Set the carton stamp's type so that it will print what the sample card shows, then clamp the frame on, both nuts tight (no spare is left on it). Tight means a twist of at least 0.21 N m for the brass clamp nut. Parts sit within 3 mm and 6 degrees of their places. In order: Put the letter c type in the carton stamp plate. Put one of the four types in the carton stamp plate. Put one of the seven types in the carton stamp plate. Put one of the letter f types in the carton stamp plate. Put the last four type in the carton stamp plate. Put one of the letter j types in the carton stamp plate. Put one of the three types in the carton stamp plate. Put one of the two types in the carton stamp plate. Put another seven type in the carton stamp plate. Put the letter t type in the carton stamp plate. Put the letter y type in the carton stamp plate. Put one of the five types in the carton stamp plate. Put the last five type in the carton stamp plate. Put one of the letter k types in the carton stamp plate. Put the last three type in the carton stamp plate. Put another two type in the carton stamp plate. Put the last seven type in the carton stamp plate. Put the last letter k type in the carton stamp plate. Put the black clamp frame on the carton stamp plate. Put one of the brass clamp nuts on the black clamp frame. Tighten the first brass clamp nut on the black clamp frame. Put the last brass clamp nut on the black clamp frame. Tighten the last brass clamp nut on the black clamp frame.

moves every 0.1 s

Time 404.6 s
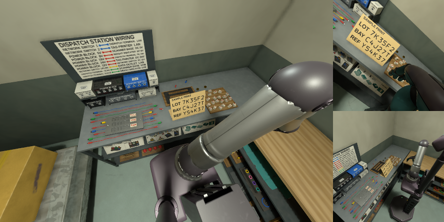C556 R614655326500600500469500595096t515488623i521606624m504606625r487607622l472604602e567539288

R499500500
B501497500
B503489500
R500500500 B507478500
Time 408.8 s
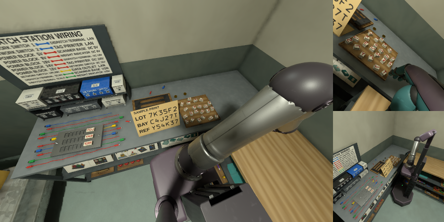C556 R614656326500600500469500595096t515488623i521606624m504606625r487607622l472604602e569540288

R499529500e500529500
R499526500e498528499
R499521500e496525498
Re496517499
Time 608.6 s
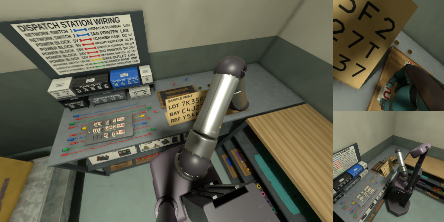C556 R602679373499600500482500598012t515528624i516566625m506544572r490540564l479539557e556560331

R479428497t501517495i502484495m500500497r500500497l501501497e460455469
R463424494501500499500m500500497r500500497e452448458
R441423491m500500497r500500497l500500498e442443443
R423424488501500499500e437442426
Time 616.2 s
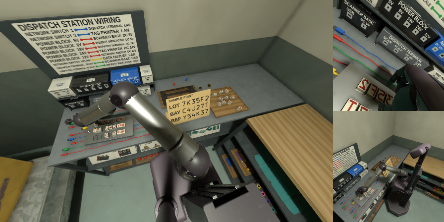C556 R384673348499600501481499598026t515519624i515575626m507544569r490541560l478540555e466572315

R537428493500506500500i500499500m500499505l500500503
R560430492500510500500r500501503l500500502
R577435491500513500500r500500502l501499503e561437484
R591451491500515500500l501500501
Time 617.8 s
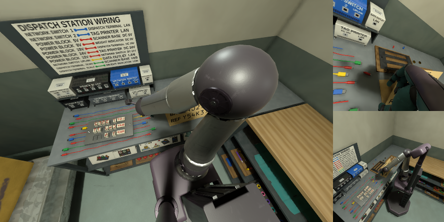C556 R486643345499600501531500595025t515519624i515575626m507543574r490540566l478539560e525527276

R596502514500510499500
R596501516500510499500
R596499517500509500500
R595498518500509500500
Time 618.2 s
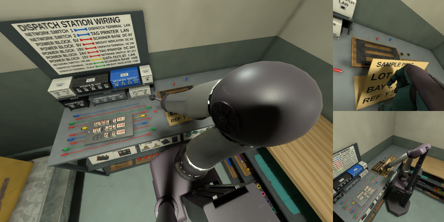C556 R512644349499600500540500592025t515519624i515575626m507543574r490540566l478539560e528527267

R594498520500508500500
R593498523501508499500
R593499525501507499500
R592499526500507499500
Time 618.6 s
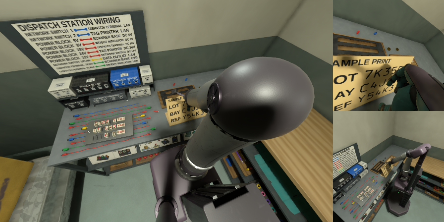C556 R540643355499600500547500588025t515519624i515575626m507543574r490540566l478539560e527527271

R592498527500506499500
R593498529500505499500
R593497532501505499500
R594498535501504499500
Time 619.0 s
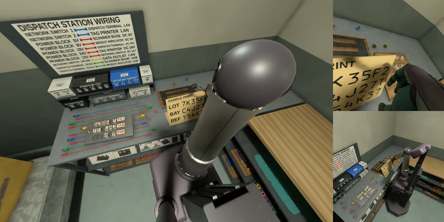C556 R567644363499600500553501585025t515519624i515575626m507543574r490540566l478539560e534528284

R593498536501504499500
R592499537501504500500
R590501539
R589512541501503500500
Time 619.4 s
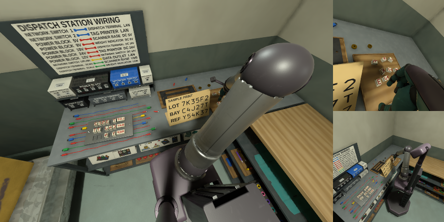C556 R598643376499600500557500582025t515519624i515575626m507543574r490540566l478539560e553534293

R587527542
R584545543500502499500
R579560543
R568569538
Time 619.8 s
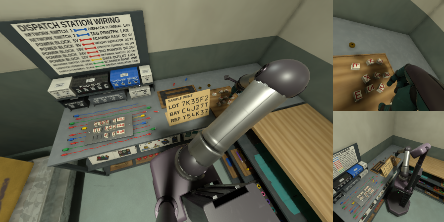C556 R624654389499600500558501581025t515519624i515575626m507543574r490540566l478539560e574549304

R554571530
R534562520
R517550511
R506532505
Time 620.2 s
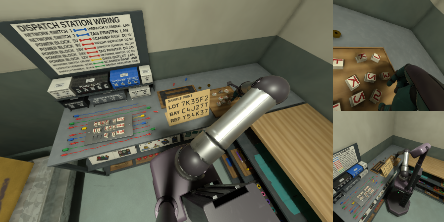C556 R638672396499600500559501581025t515519624i515575626m507543574r490540566l478539560e586568313

hold
hold
R499502499
hold
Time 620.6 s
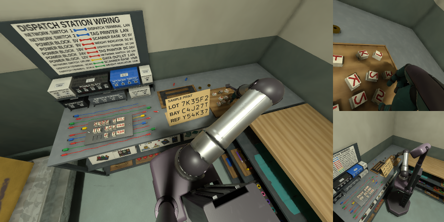C556 R639678397500600500559500581025t515519624i515575626m507543574r490540566l478539560e587571315

hold
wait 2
R498499499
R497499498
hold
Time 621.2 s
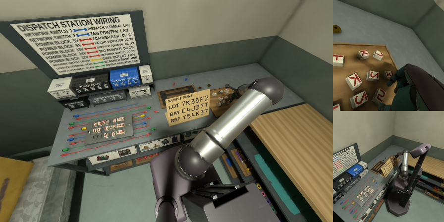C556 R639678397500600500558500581025t515519624i515575626m507543574r490540566l478539560e587571315

hold
hold
hold
R499507500
R500515501
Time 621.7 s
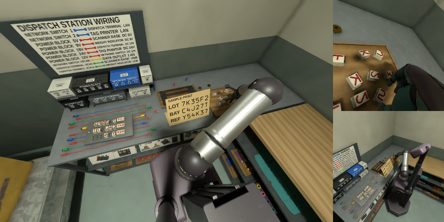C556 R638679397500600500558500581025t515519624i515575626m507543574r490540566l478539560e587571315

R500519501
R500518500
R500512499
hold
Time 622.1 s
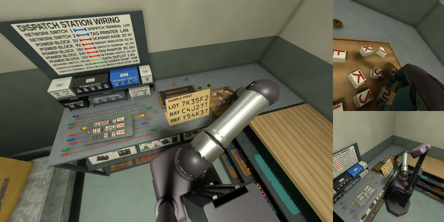C556 R638684398500600500558500581025t515519624i515575626m507543574r490540566l478539560e588575317

hold
hold
hold
Rt500505500i500494500
R499500499
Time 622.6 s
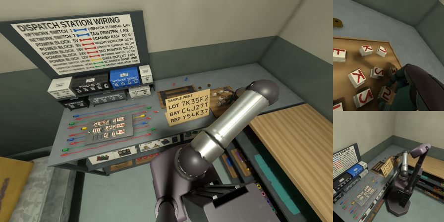C556 R639685398500600500558500581021t515521624i515572626m507543574r490540566l478539560e588575318

Rt500505500i500493500
R499501499t500504500i500493500
Rt500504500i500493500
R499501499t500504500i501493500
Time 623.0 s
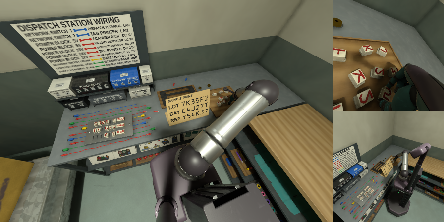C556 R639685398500600500558500581014t515525625i515565626m507543574r490540566l478539560e588575318

Rt500503499i501495498
R499498499t501509497i502489496m500500498r500500498l501500498
R499485498t502516496i503483494m500500497r500500497
R498467498t502517495i503483494m500500497r500500497l501500497
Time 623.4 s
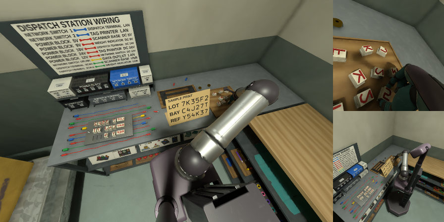C556 R638684398500600500558500581013t515526624i516563625m507543572r490540564l479539558e588575318

R496447498500499500500i502484495m500500497r500500497
R490434498500496500500m500500497r500500497l501500497
R475426496500489500500m500500497r500500497
R460423493500481499500i503483495m500500497r500500497l500500498
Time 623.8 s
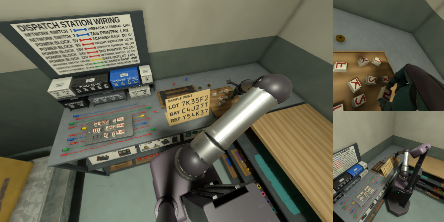C556 R636668397500600500556500583012t515526624i515564625m507544569r490540561l479539555e585564311

R451432490501477499500m500500497r500501497l500500498e496461450
R448444490501476499500e498470453
R449453490500476499500i502483494m500500497r500501498l500501498e500478457
R449457491500476499500e499482461
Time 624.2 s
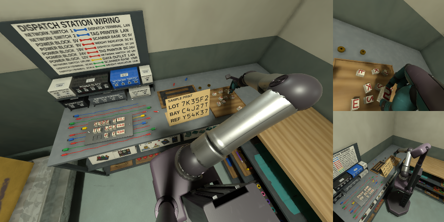C556 R621649395501600501535499594012t515526624i516564626m507544565r491541558l479540553e583553298

R449458490500476499500
R449459489501476499500m500501499r499501499l500501499
R449459489501476500500
R447458489501475500500
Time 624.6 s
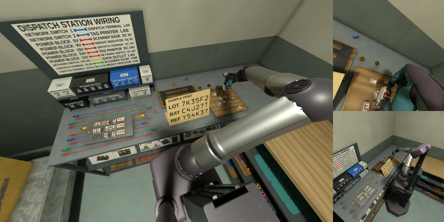C556 R606636393503600502511498599013t515526624i515563625m507544563r490542556l478541551e582549287

R435454488501470500500r500501499l500501499
R420452486501463499500
R408459482502458499500
R402471479502454499500e508504480
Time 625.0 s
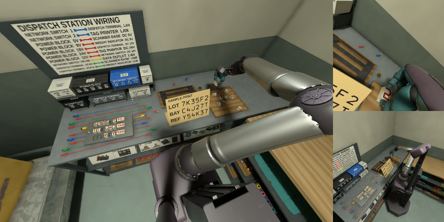C556 R581622389503600504471497596013t515526624i515563625m507545563r490543556l478542551e580545278

R400484476502453500500e514510488
R399492474502453500500e518514497
R399496472502453500500
R400498471502453501500
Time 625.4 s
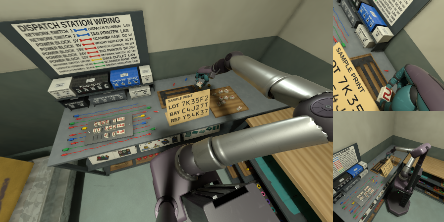C556 R551619382502600507429496570013t515526624i515563625m507545563r490543556l478542551e584548276

R402500470502453501500
R403501469502453502500
R405501468502453502500
R406501466502453502500
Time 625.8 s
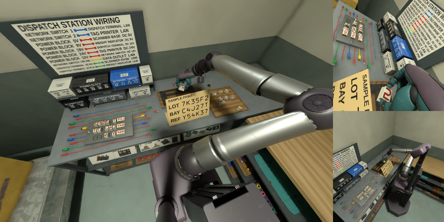C556 R521619373497600509404494528013t515526624i515563625m507545563r490543556l478542551e588553284

R406500466502453502500
R406499466502453502500
R406499466502453502500
R405499465501454503500
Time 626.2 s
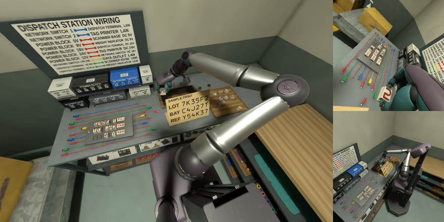C556 R492619364491599508402493479013t515526624i515563625m507545563r490543556l478542551e585559303

R405499464501454503500
R405501463501454503500
R405510462501454503500
R407521461501455502500
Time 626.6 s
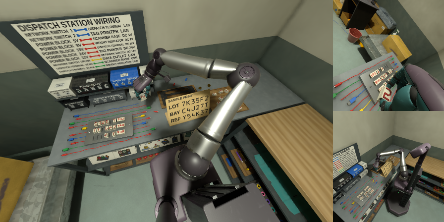C556 R463621353485599503424491436013t515526624i515563625m507545563r490543556l478542551e570565327

R419530464500460502500
R433533469500467502500e427534548
R446534474500473502500e436533536
R453534477500476502500e440533529
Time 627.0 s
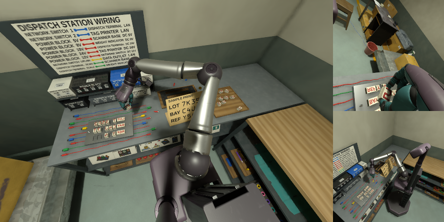C556 R444629345484599498449490415013t515526624i515563625m507545563r490543556l478542551e547574344

R455535477500477502500
R457534478500478501500
R468526483500484501500
hold
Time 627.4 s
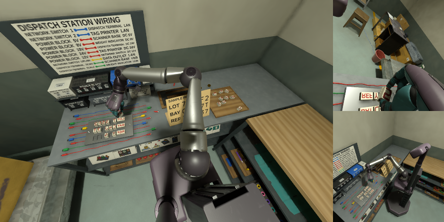C556 R431640339484598494470489405013t515526624i515563625m507545563r490543556l478542551e530583351

hold
hold
hold
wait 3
R503499500
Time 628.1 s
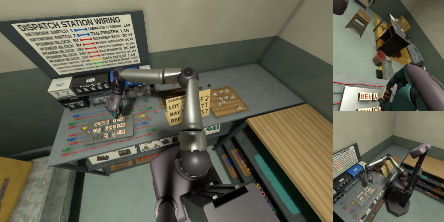C556 R429641338484598493473489404013t515526624i515563625m507545563r490543556l478542551e527585351

hold
hold
hold
hold
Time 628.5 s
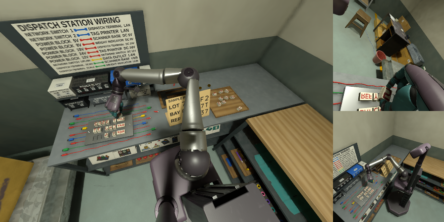C556 R429641338484598493473489404013t515526624i515563625m507545563r490543556l478542551e527585351

R488510493500493500500
R473523486500485501500
R452543476500474501500
R438560470500467501500
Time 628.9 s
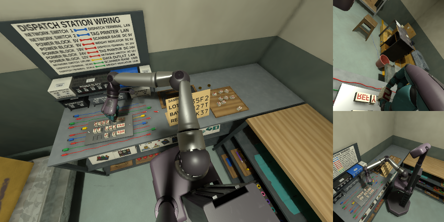C556 R420649334484598490489489401013t515526624i515563625m507545563r490543556l478542551e517589352

R436570469499467501500
R444574473500471501500e407557475
R462565481500480501500e433549477
R480552488
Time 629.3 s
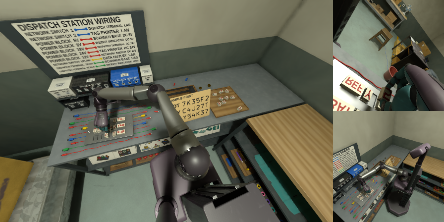C556 R405668327487598485517488402013t515526624i515563625m507545563r490543556l478542551e489605347

R492533494
hold
hold
hold
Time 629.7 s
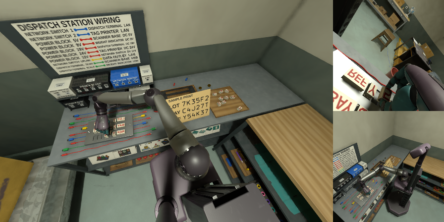C556 R402676326487598485521488403013t515526624i515563625m507545563r490543556l478542551e485610345

hold
hold
R502504499499499500500
R503509498
R503513497
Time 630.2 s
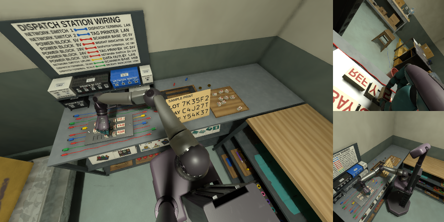C556 R403677326487598484521487403013t515526624i515563625m507545563r490543556l478542551e484611345

R502512497
R502510498
R502508499
R503505502
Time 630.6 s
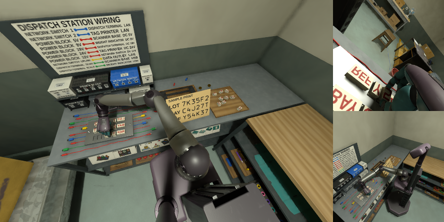C556 R403681325487598484522487403013t515526624i515563625m507545563r490543556l478542551e484613345

R503503503
R503502503503500498500
R501502500507500495500
R499504497512500491500
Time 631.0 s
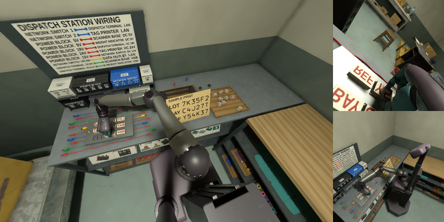C556 R403682326490599487521490403013t515527623i515564625m507545563r490543556l478542551e484613345

R497506495514500489500
R498506496512500491500
hold
hold
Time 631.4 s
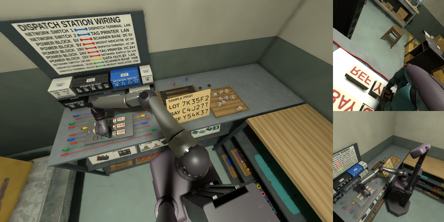C556 R403683325498600498521498402013t515526623i515564625m507545563r490543556l478542551e478610341

hold
hold
R502502500t501512497i502487496
Rt500504499i500495499
R502502499t500499500i500501500
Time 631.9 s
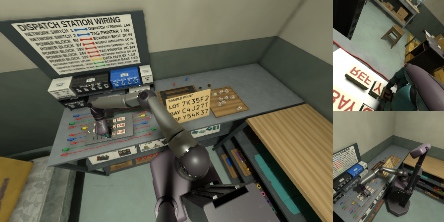C556 R402683325499600499521499402013t515526624i515564625m507545563r490543556l478542551e478609341

R502499499t500497500i500503500
R502488498t500495500i500505500
R502473498t500492500i500511500m500500502r500500503l500498504
R504452499500501500500t500496501m500498507r500499503l500499503e508477503
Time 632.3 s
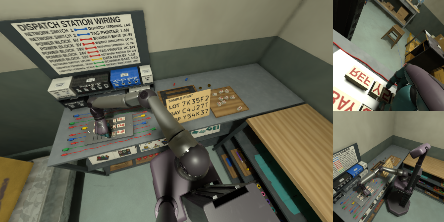C556 R403682325499600499521499402020t515522624i515568625m507545563r490543556l478542551e478608341

R508437502500503500500i500505500m499499509r500498507l501498506
R520429509500510500500r500499504l501500503
R535425516500519500500t500501500i500499500m500501504l500500503
R554423525500530500500m500500502r500500502l500500502
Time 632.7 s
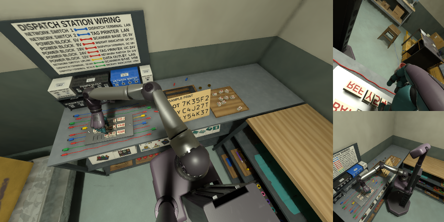C556 R406664326499600499516500401026t515519625i515575625m506543572r490541562l478540556e487596344

R569422532500539500500e605442520
R580422536499545500500m500500501r500500502
R586424537499548500500r500500502l501500501
R589426537499549500500
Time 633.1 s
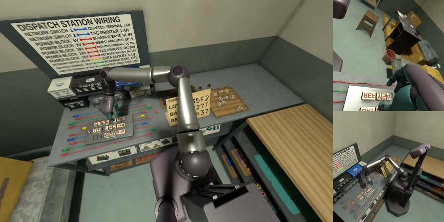C556 R428637337498600500470500405025t515519624i515574625m506543574r490541564l478540558e520577348

R589432537500549500500l500499501
R589449538500549500500r500499501l500499501e607454447
R589468539500549500500
R588485540500550500500
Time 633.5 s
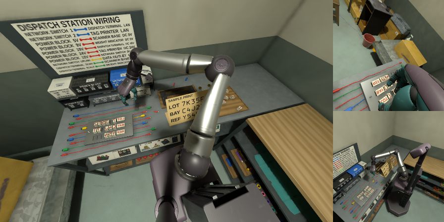C556 R455620349498600501426500432025t515519624i515574625m506543574r490540566l479539560e554561334

R587494541500550500500
R587498540500550500500
R588499539500549500500
R589500540500549500500
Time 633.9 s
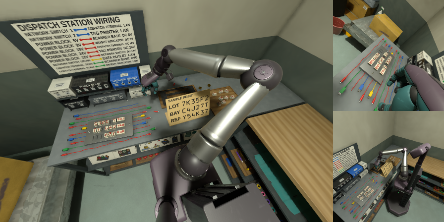C556 R481618362499600502402499479025t515519624i515574625m506543574r490540566l479539560e574554312

R589500542501549500500
R588500542501550499500
R587500542501550499500
R587500540501550499500
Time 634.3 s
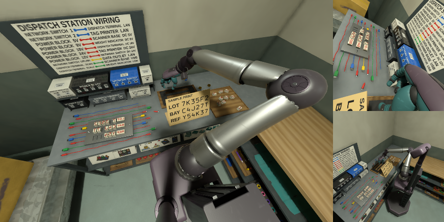C556 R508618375500600503405499531025t515519624i515574625m506543574r490540566l479539560e579548294

R587500539501549499500
R587500539501549499500
R587499538501549499500
R587499538501550499500e476483495
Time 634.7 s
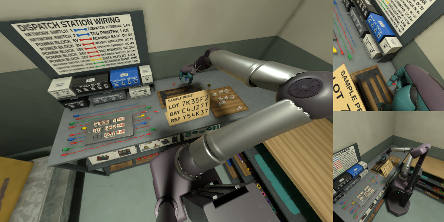C556 R535619387502600502433500574025t515519624i515574625m506543574r490540566l479539560e574542285

R587499538501550499500
R587500540501550498500
R587504541501549498500
R587519541500549498500
